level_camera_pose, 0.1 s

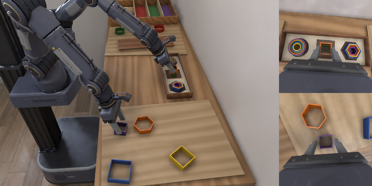R -86 703 587, 30 95 -4, -15 0 -99, 62. L 163 693 956, 57 82 4, 6 1 -100, 38. Base. Camera 750, -1 67 74, 100 1 0
R478676397530595496485500401062 L541673489557582504506501400038 B500500500

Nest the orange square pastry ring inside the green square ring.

L541674489557582504506501400033
